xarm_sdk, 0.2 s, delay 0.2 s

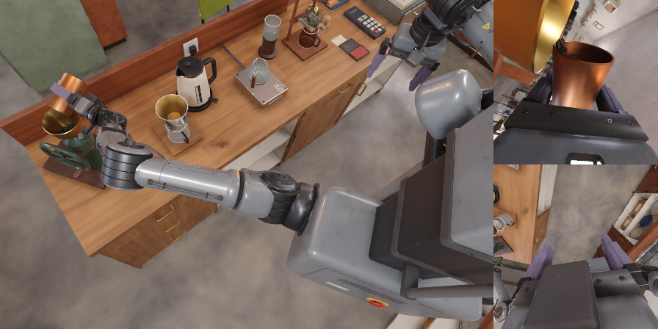R 384 77 681, 0 0 -100, 0 -100 0, 94. L 188 995 387, 22 98 4, -33 3 94, 74. Base. Camera -209 278 1206, 42 8 -90, 34 -94 8
right.set_servo_cartesian([384.4, 76.8, 681.5, -180.0, 0.0, 0.0])
right.set_gripper_position(850)
left.set_servo_cartesian([188.0, 994.7, 387.3, 87.4, 19.5, 166.5])
left.set_gripper_position(672)
base.move(0.0, 0.0, 0.0)

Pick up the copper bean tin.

right.set_servo_cartesian([384.4, 77.0, 681.5, -180.0, 0.0, 0.0])
left.set_servo_cartesian([185.0, 995.4, 388.6, 87.0, 21.4, 166.4])
left.set_gripper_position(618)
base.move(0.0, 0.2, 0.0)
